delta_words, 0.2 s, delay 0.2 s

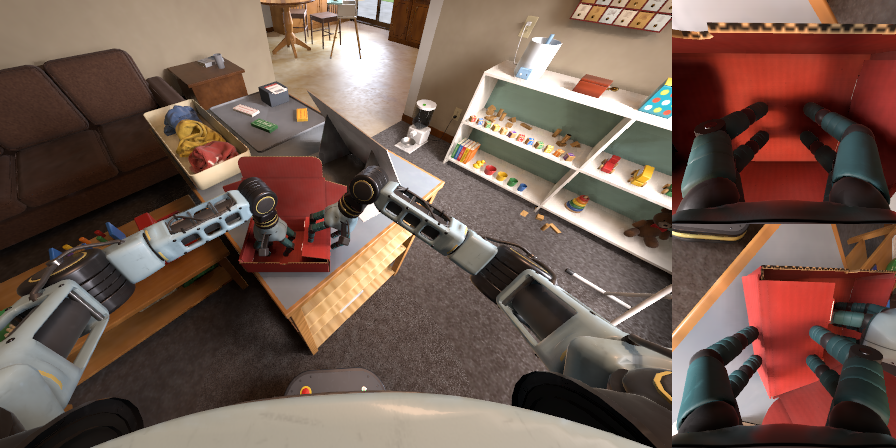R -36 520 351, -48 88 0, -88 -48 0, 52, tips 18 -34 131, 19 34 131, -19 34 131, -19 -34 131. L -174 579 351, 0 100 1, -100 0 0, 36, tips 18 28 130, 19 -24 130, -19 -25 131, -19 27 131. Base. Head -3 53. Camera 1416, 0 80 61, 100 0 0

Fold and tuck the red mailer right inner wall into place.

R left 5 down 9 away 1 tipright 17 close 1t500500500m500500501r500500499 L left 1 down 8 near 1 tipaway 0 open 2t500499500i500497501m500499500r500499500 B500500500
